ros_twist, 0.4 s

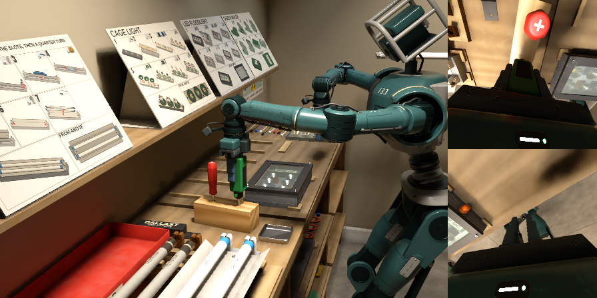R 312 -210 137, 1 0 -100, -50 -86 -1, 17. L 575 348 165, 0 1 -100, -30 -95 -1, 42. Base. Camera 374 1756 675, 16 -94 -29, -99 -16 -2

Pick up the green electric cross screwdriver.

right_twist: {linear: {x: 0.000, y: 0.000, z: 0.000}, angular: {x: 0.00, y: 0.00, z: 0.00}}
right_gripper: {position: 0.017}
left_twist: {linear: {x: -0.001, y: -0.003, z: 0.121}, angular: {x: 0.00, y: 0.00, z: 0.00}}
left_gripper: {position: 0.032}
cmd_vel: {linear: {x: 0.000, y: 0.000}, angular: {z: 0.000}}
